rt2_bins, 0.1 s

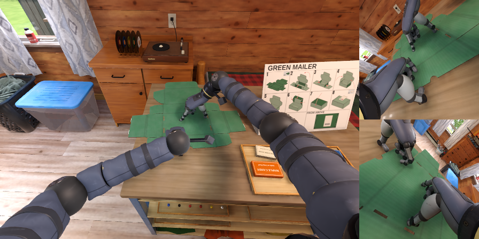R 651 -201 12, 2 -1 -100, 6 100 -1, 74, tips 15 -13 122, 15 108 123, 6 44 75, -10 40 67, -21 39 60. L 519 -105 -1, 9 -2 -100, -99 14 -9, 30, tips 16 -16 107, 16 -78 108, 6 -44 74, -10 -40 66, -22 -39 59. Base. Head -12 46. Camera 124 -16 571, 68 -15 -72, -22 -98 0

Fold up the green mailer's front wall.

0 128 128 128 128 128 128 100 128 128 128 128 128 128 128 128 128 128 128 128 128 128 128 130 128 128 128 128 128 176 128 128 128 128 128 128 128 128 128 128 128 128 128 128 128 128 128 128 128 128
